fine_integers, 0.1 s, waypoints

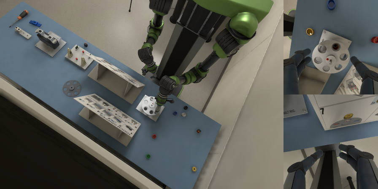R 286 -102 91, 0 0 -100, -9 -100 0, 41, tips 0 -29 146, 12 29 146, -12 29 146. L 461 78 127, 0 0 -100, 96 29 0, 102, tips 0 61 146, 12 -59 147, -12 -59 147. Base. Camera 904 68 1328, -34 -10 -93, -54 84 11
28621,-10199,9124,-31379,1342,-22,4077,0,-2927,14565,1151,2860,14634,-1151,2860,14634,46111,7831,12676,-18715,-25208,13,10200,0,6051,14587,1151,-5868,14684,-1152,-5851,14676,0,0,0

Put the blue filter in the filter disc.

28579,-10089,9168,-31435,1163,-145,4015,0,-2986,14505,1152,2800,14654,-1152,2800,14654,42030,18236,9153,-16878,-26533,-17,6680,0,4227,14589,1151,-4002,14681,-1151,-3852,14672,-22,65,6
